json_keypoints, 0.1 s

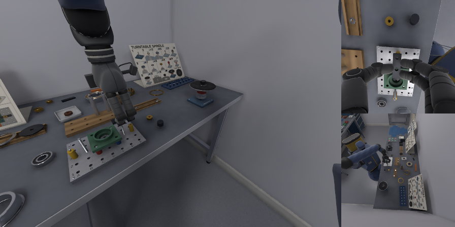R 459 142 87, 3 -1 -100, -80 -61 -2, 12, tips 0 -21 159, 15 13 161, -15 13 161. Base. Head -3 34. Camera 142 -6 316, 83 -4 -56, -5 -100 0
{"arm": {"points": [455.4, 143.0, 206.7, 472.1, 151.7, 87.1, 446.4, 132.2, 86.5], "thumb": [0.0, -21.3, 159.0], "index": [15.2, 13.3, 160.7], "middle": [-15.2, 13.5, 160.7]}, "base": [0.0, 0.0, 0.000], "head": [-0.053, 0.594]}

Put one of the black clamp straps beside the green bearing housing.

{"arm": {"points": [456.2, 143.7, 206.0, 467.3, 147.8, 86.1, 451.4, 135.7, 85.9], "thumb": [0.0, -16.7, 157.0], "index": [15.2, 9.5, 158.8], "middle": [-15.2, 10.1, 158.6]}, "base": [0.0, 0.2, 0.000]}
